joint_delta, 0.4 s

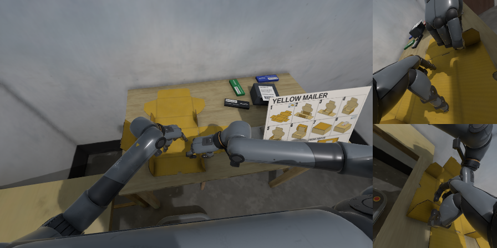R joints 28 69 -68 130 58 -31 -14, 386 -85 49, 5 8 -100, 21 97 9, 10, tips 18 28 106, 26 63 106, 6 44 72, -13 41 65. L joints 9 22 -39 109 33 -65 -18, 468 10 30, 2 -1 -100, -46 89 -2, 65, tips 17 9 123, 29 -101 125, 6 -44 75, -13 -40 67. Torso joints 698. Base. Head -6 54. Camera 123 -7 663, 58 -6 -81, -10 -99 0

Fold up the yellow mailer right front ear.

R528565466541542491359510t499494502i500507503m500500502r500500503 L583501484462575422451500t500501500i500500500m500500500r500500500 B500500500
